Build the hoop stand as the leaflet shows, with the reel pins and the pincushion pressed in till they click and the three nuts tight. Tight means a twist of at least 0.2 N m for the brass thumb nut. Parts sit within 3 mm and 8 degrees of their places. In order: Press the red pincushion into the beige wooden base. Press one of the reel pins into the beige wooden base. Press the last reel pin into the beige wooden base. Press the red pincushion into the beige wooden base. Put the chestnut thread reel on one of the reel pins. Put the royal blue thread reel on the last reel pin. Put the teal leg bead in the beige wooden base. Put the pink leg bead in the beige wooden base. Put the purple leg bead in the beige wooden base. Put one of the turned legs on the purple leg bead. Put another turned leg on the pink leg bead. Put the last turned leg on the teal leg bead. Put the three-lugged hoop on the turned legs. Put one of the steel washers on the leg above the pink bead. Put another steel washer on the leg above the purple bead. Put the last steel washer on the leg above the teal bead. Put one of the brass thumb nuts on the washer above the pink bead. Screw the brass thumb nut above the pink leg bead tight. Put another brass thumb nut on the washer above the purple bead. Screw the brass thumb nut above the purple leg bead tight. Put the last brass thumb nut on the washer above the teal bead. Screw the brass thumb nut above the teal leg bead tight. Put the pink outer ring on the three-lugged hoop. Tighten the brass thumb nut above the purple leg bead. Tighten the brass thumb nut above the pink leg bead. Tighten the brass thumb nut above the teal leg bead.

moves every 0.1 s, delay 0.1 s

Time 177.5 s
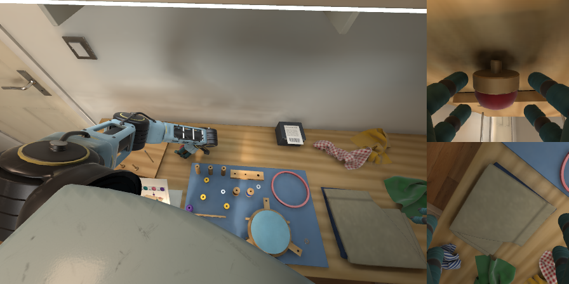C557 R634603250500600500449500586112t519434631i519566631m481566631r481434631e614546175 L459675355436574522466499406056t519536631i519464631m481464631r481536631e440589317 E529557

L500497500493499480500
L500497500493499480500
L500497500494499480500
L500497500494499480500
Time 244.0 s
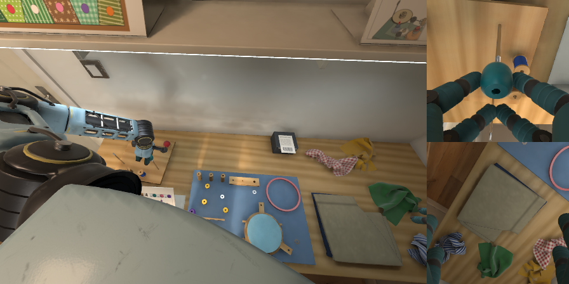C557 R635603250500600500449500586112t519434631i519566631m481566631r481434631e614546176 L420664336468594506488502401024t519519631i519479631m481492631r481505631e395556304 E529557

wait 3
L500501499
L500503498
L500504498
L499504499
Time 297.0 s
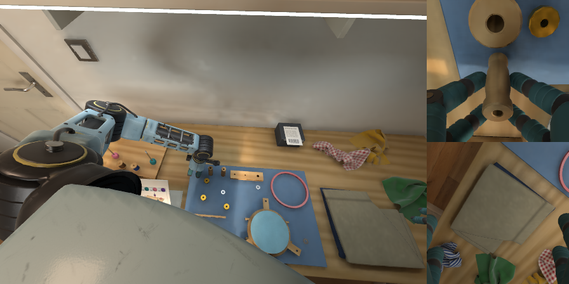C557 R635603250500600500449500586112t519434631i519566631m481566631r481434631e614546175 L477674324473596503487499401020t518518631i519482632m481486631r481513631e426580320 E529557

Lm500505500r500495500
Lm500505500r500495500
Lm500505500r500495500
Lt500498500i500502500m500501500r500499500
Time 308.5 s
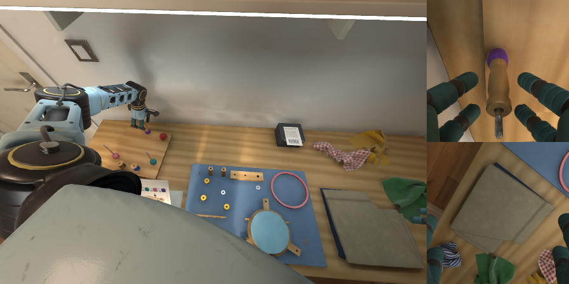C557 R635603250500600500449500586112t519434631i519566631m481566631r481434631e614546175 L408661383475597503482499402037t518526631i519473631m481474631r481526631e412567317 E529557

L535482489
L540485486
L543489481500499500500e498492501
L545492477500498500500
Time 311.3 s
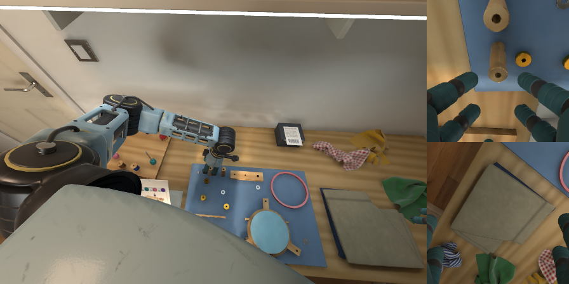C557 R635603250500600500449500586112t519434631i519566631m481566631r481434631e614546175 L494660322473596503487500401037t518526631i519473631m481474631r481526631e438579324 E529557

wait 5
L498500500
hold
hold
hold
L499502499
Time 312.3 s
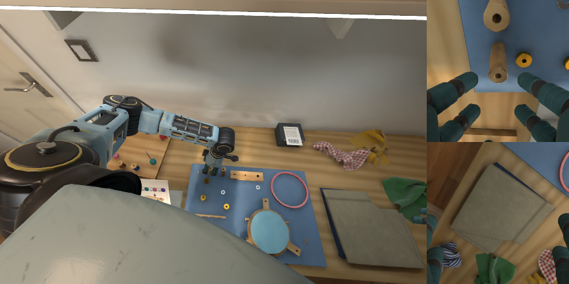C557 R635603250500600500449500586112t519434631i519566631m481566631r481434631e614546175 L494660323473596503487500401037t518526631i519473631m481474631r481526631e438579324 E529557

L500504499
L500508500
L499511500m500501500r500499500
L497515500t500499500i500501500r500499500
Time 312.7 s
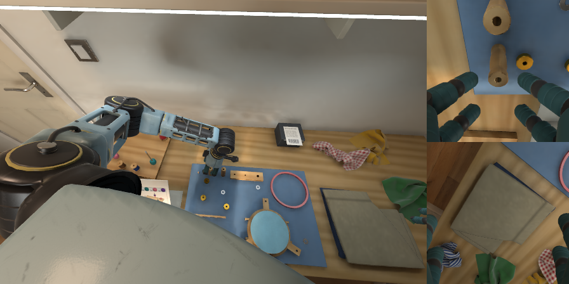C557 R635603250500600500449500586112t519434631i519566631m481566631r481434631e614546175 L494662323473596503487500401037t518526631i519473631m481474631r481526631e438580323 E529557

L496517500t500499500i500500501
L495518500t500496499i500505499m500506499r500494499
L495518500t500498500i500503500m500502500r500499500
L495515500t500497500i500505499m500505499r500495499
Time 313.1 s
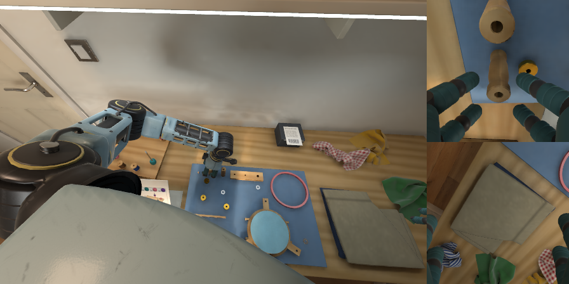C557 R635603250500600500449500586112t519434631i519566631m481566631r481434631e614546175 L493669323473596503487499401032t518524631i519476631m481477631r481523631e439582322 E529557

L495512499t500501500i500499500m500499500r500501500
L496508499t500500501i500500501
L497505499
L498502500t500499500
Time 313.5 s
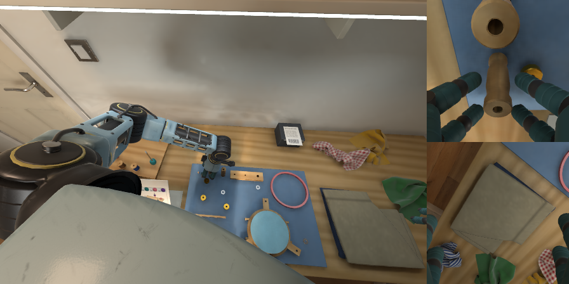C557 R635603250500600500449500586112t519434631i519566631m481566631r481434631e614546175 L492673323473596503487499401031t518524631i519477631m481477631r481522631e439584321 E529557

hold
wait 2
L498499500i500500499
L497499501
hold
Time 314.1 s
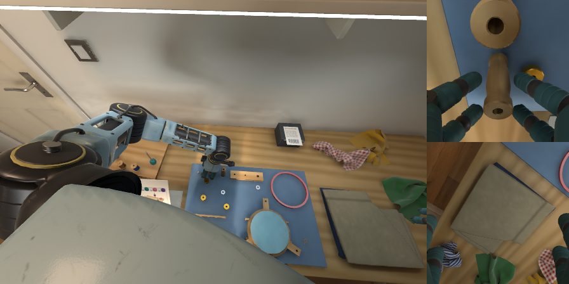C557 R635603250500600500449500586112t519434631i519566631m481566631r481434631e614546175 L492673323473596503487500401029t518523631i519477631m481477631r481523631e439584321 E529557

hold
hold
Lt500495500i500504500m500504500r500496500
hold
L499500499t500495500i500504500
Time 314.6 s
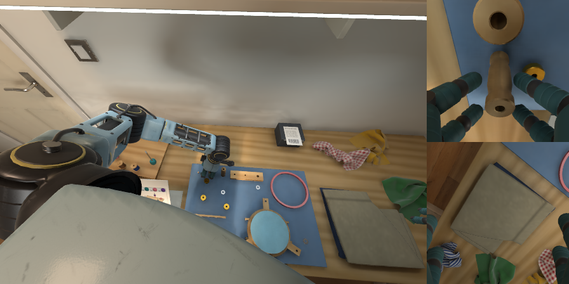C557 R635603250500600500449500586112t519434631i519566631m481566631r481434631e614546175 L491673323473596503487500401027t518521631i519478631m481477631r481522631e439584321 E529557

Lt500495500i500504500m500504500r500496500
Lt500495500i500504500
Lt500501500i500499500m500504500r500496500
Lt500501500m500504501r500496501
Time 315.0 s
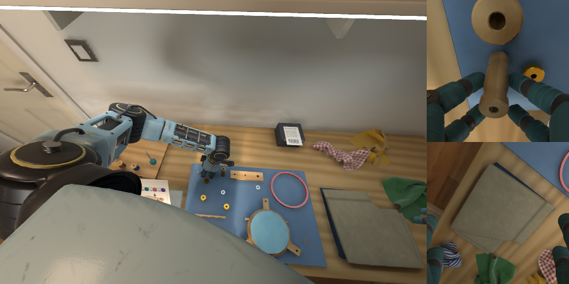C557 R635603250500600500449500586112t519434631i519566631m481566631r481434631e614546175 L491673323473596503487500401018t518516631i519481631m481482631r481518631e439584321 E529557

Lm500504501
Lm500504500r500496500
Lm500505500r500495500
Lm500506500r500494500
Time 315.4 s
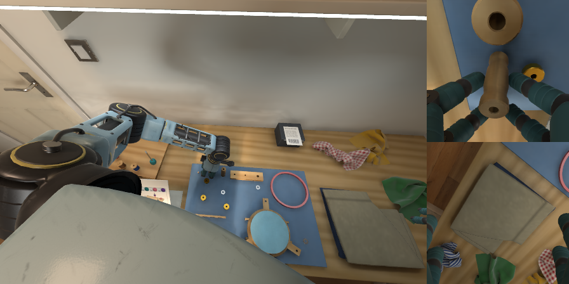C557 R635603250500600500449500586112t519434631i519566631m481566631r481434631e614546175 L491673323473596503487500401020t518517631i519480631m481487631r481514631e439584321 E529557

Lm500505500r500495500
Lm500505500r500495500
Lt500497499i500502500m500502499r500498499
Lt500495498i500506498m500505497r500495497
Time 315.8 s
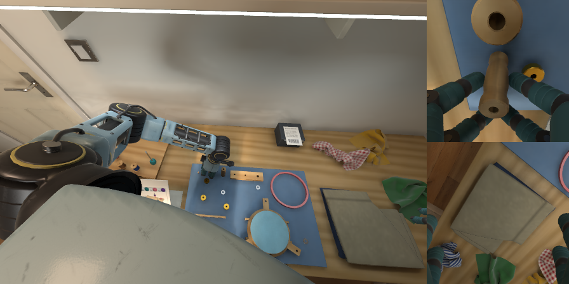C557 R635603250500600500449500586112t519434631i519566631m481566631r481434631e614546175 L491673323473596503487500401021t518517631i519480631m481492631r481508631e439584321 E529557

L499498500m500505497r500495497
L499496500t500496499
L499493500
L499491500i500505499
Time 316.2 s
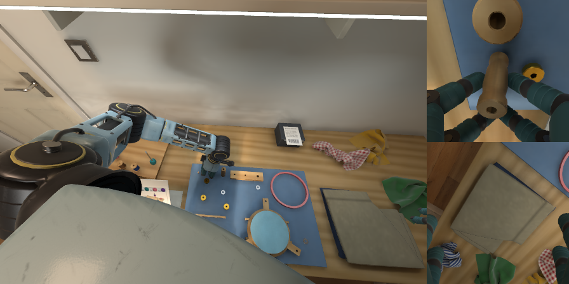C557 R635603250500600500449500586112t519434631i519566631m481566631r481434631e614546175 L491673323473596503487500401017t518515630i519482630m481494630r481506630e439584321 E529557

L499487500e498492504
L499484500
L496481501
L492480502
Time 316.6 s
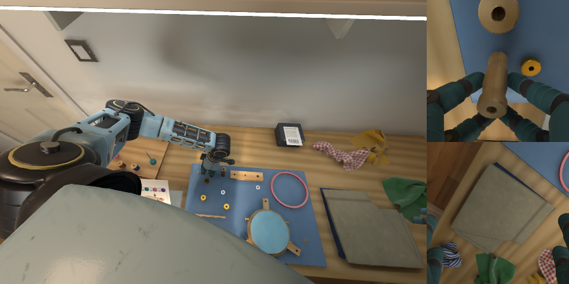C557 R635603250500600500449500586112t519434631i519566631m481566631r481434631e614546175 L492669323473596503487500401017t518515631i519481631m481494630r481506630e437581322 E529557

L485478504
L479477506
L471475510
L464474512
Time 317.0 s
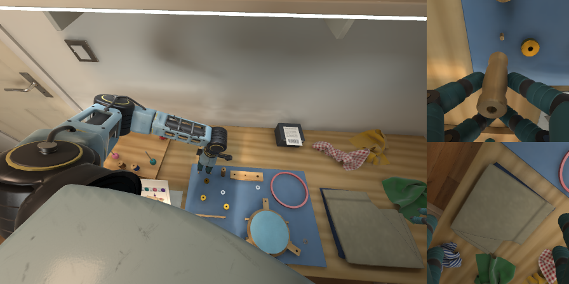C557 R634603250500600500449500586112t519434631i519566631m481566631r481434631e614546175 L487661325474596503487500401017t518515631i519481631m481494630r481506630e431577323 E529557

L460471515
L459469516
L457470516
L455472515
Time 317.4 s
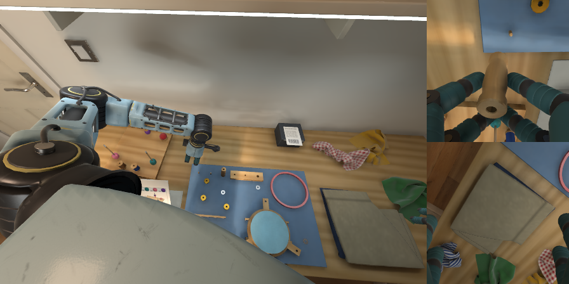C557 R635603250500600500449500586112t519434631i519566631m481566631r481434631e614546175 L474651330474596503487500401017t518515631i519481631m481494630r481506630e418569321 E529557

L453476513
L453479512
L452481511
L451481512
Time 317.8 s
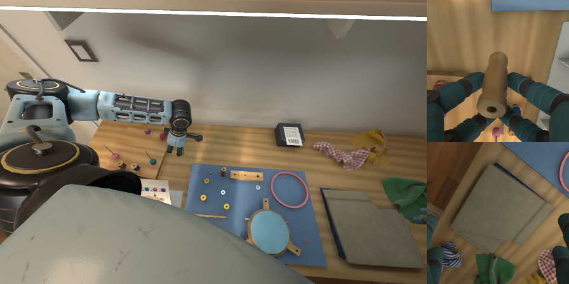C557 R635603250500600500449500586112t519434631i519566631m481566631r481434631e614546175 L458642335474596503487500401017t518515631i519481631m481494630r481506630e404559314 E529557

L451481513
L451483512
L450486510
L448488509
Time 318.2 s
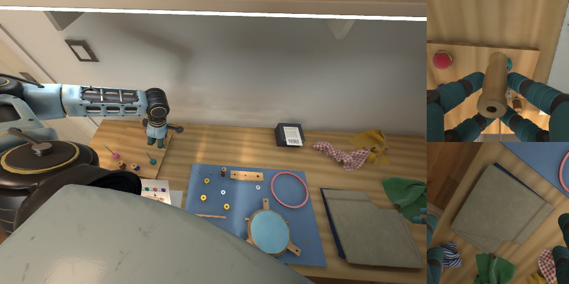C557 R635603250500600500449500586112t519434631i519566631m481566631r481434631e614546176 L441635340474596503487500401017t518515631i519481631m481494630r481506630e394551305 E529557

L447491507e484483472
L447493506500501500500e486486472
L447495504
L446496503500502500500
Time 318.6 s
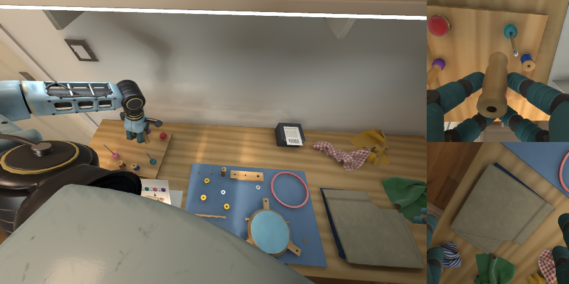C557 R635603250500600500449500586112t519434631i519566631m481566631r481434631e614546176 L422631343474596503487499401017t518515631i519481631m481494630r481506630e388543294 E529557

L445498501
L445498500
L446498500500501501500
L447499501
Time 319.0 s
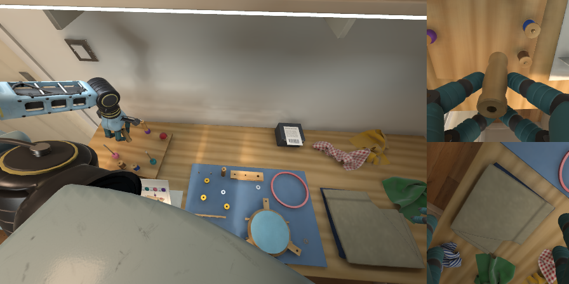C557 R635603250500600500449500586112t519434631i519566631m481566631r481434631e614546176 L403630345474597503485499401017t518515631i519481631m481494630r481506630e385538286 E529557

L449500502501502501500e497497488
L452501502
L458502502
L465504500500501500500
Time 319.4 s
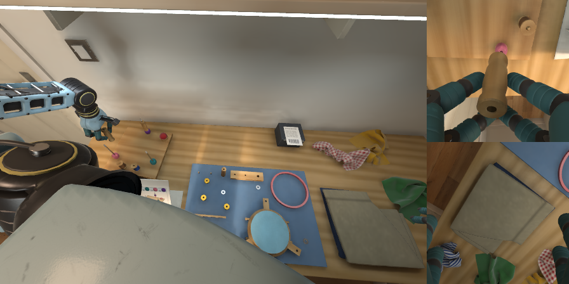C557 R635603250500600500449500586112t519434631i519566631m481566631r481434631e614546176 L384631346474596504483499401017t518515631i519481631m481494630r481506630e384537281 E529557

L474506499
L481508499
L488509500
L494509500
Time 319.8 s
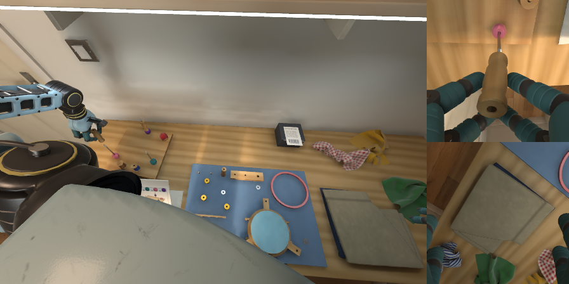C557 R635603250500600500449500586112t519434631i519566631m481566631r481434631e614546176 L374633346474597504482499402017t518515631i519481631m481494630r481506630e384537281 E529557

L498507500
L500504500
L500502499
hold
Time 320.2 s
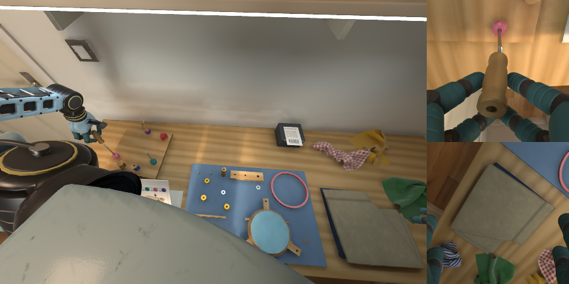C557 R635603250500600500449500586112t519434631i519566631m481566631r481434631e614546176 L372636346474596504482499402017t518515631i519481631m481494630r481506630e384538283 E529557

hold
L500499499
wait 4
L501499498
hold
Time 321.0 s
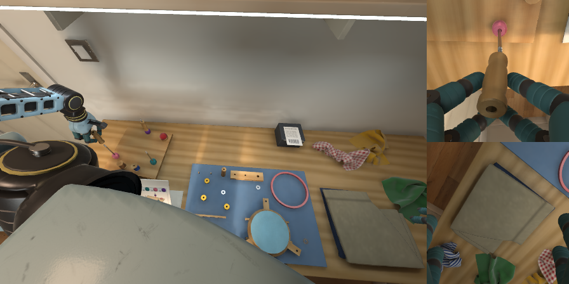C557 R635603250500600500449500586112t519434631i519566631m481566631r481434631e614546176 L372636346474596504482499402017t518515631i519481631m481494630r481506630e384538283 E529557

hold
hold
L498502498504500500500
L496504496507500499500
L497506495
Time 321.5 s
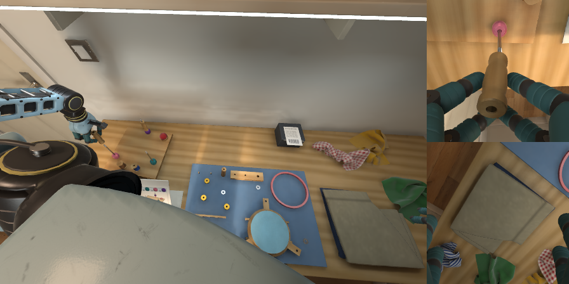C557 R635603250500600500449500586112t519434631i519566631m481566631r481434631e614546176 L372636346474596505483500402017t518515631i519481631m481494630r481506630e384538282 E529557

L498506495503500499500
L499505497
L499504499t500498499i500506498
hold
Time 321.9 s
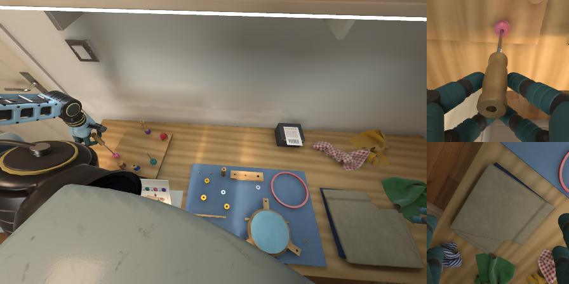C557 R635603250500600500449500586112t519434631i519566631m481566631r481434631e614546176 L372639345475596510482506402017t518515631i519481631m481494630r481506630e384537281 E529557

hold
hold
L500501499
L500503499
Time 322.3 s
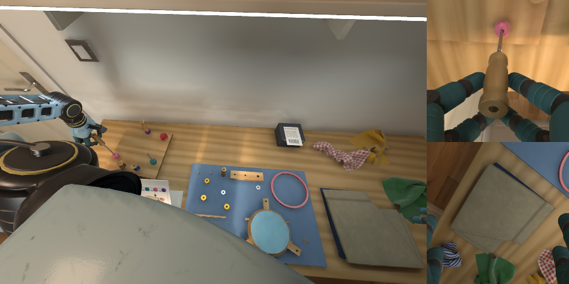C557 R635603250500600500449500586112t519434631i519566631m481566631r481434631e614546176 L371639345475596510482506402017t518515631i519482630m481494630r481506630e384537281 E529557

L500503499
hold
hold
hold
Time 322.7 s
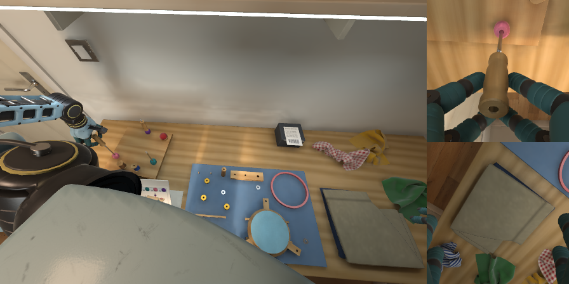C557 R635603250500600500449500586112t519434631i519566631m481566631r481434631e614546176 L371640345475596510482506402017t518515631i519482630m481494630r481506630e384538282 E529557

L501501499
L501502499
L501503499
L500504499
L500505499
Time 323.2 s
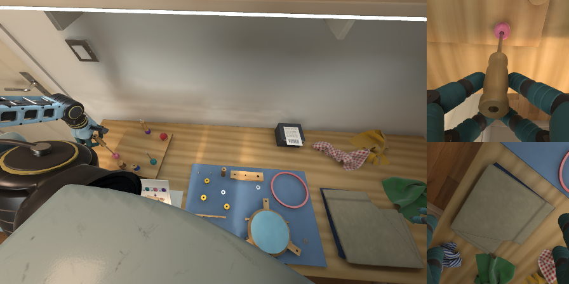C557 R635603250500600500449500586112t519434631i519566631m481566631r481434631e614546176 L372641345475596510482506402017t518515631i519482630m481494630r481506630e384538282 E529557

L499506498
L499507498
L499508499
hold
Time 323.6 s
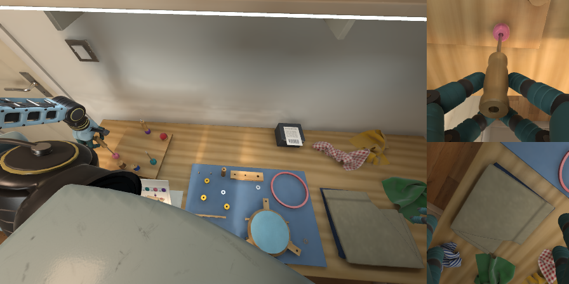C557 R635603250500600500449500586112t519434631i519566631m481566631r481434631e614546176 L372644345475596510483506402017t518515631i519482630m481494630r481506630e384539283 E529557

hold
L499500498
hold
hold
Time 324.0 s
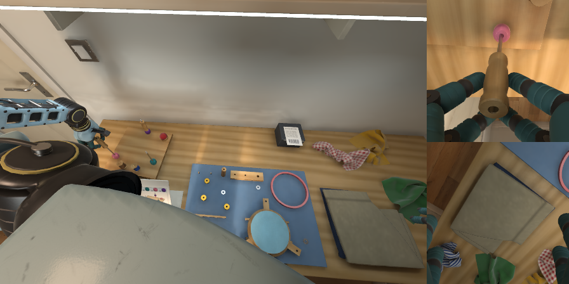C557 R635603250500600500449500586112t519434631i519566631m481566631r481434631e614546176 L371645345475596510482506402017t518515631i519482630m481494630r481506630e385539284 E529557

L500503499
L499507499
L499511499
L499514499
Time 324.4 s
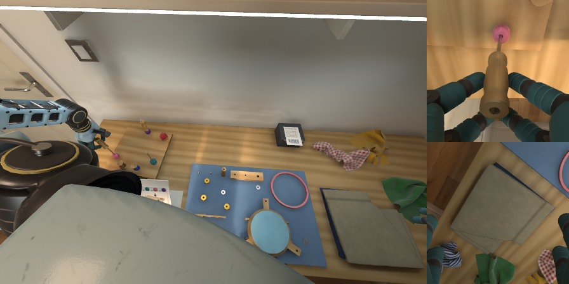C557 R635603250500600500449500586112t519434631i519566631m481566631r481434631e614546176 L371646345475596510482506402017t518515631i519482630m481494630r481506630e385540285 E529557

L500517500
L500519500
L500521499
L500521499
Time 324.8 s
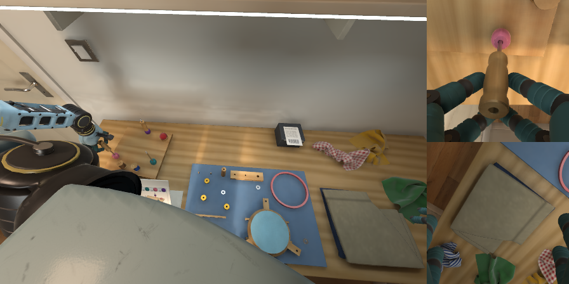C557 R635603250500600500449500586112t519434631i519566631m481566631r481434631e614546176 L371653345475596510483506402017t518515631i519482630m481494630r481506630e386542289 E529557

L500520499
L499518500
L500516500
L500513500
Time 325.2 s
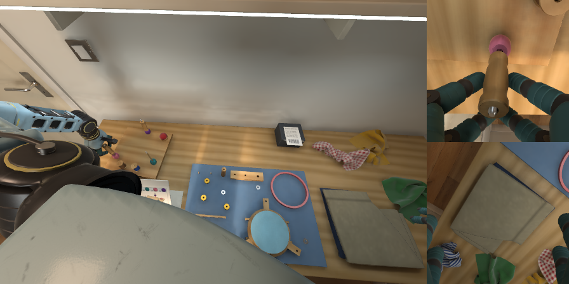C557 R635603250500600500449500586112t519434631i519566631m481566631r481434631e614546176 L371660345475596510483506402017t518515631i519482630m481494630r481506630e388546293 E529557

L500508499
hold
hold
hold
